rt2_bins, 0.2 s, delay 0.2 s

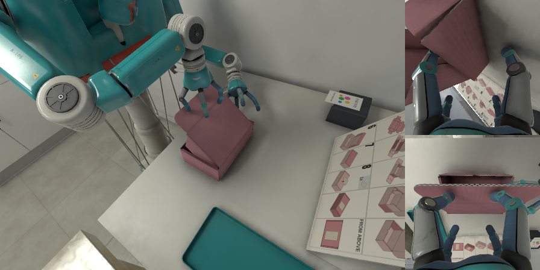R 418 -5 213, 9 0 -100, 70 72 6, 83, tips 0 -48 123, 48 0 123, 0 48 123, -48 0 123. L 462 157 74, 58 -69 -44, -29 32 -90, 126, tips 0 70 123, 70 0 123, 0 -70 123, -69 0 123. Base. Camera 720 -349 605, -45 47 -76, 80 59 -11

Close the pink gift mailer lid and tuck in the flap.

0 125 127 125 128 126 128 85 128 128 128 128 128 128 128 128 128 128 128 128 128 128 128 128 128 128 0 128 128 128 128 128 128 128 128 128 128 128 128 128 128 128
